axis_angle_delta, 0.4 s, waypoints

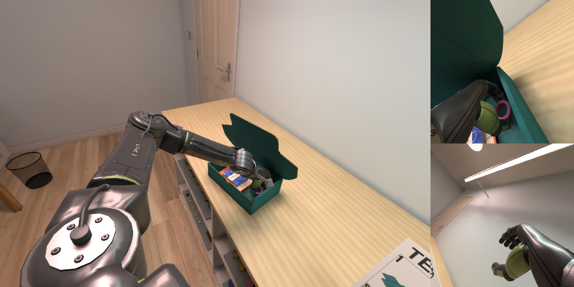R 398 -339 1238, 69 58 -43, 33 27 90, 44, tips 14 17 124, 21 77 125, 4 77 125, -12 77 122, -27 80 109. L 537 331 870, 0 1 -100, -100 4 0, 37, tips 16 -20 124, 23 -71 125, 6 -73 124, -10 -43 56, -22 -42 50. Base. Head 49 36. Camera 80 66 1455, 54 61 -58, 75 -66 0

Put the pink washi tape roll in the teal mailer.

right position: -0.1 0.1 0.0; rotation: 0.98 -0.07 0.16 0.1; gripper: 4.5; thumb: 0.0 0.0 0.0; index: 0.0 0.0 0.0; middle: 0.0 0.0 0.0; little: 0.0 -0.1 0.0
left position: 0.1 0.2 -0.4; rotation: -0.10 -0.97 0.21 0.2; gripper: 2.3; thumb: 0.0 -1.3 -0.3; index: 0.0 0.5 -0.1; middle: 0.0 0.7 -0.2; ring: 0.0 0.0 0.0; little: 0.1 0.0 0.0
base: 0.0 0.0 0.0
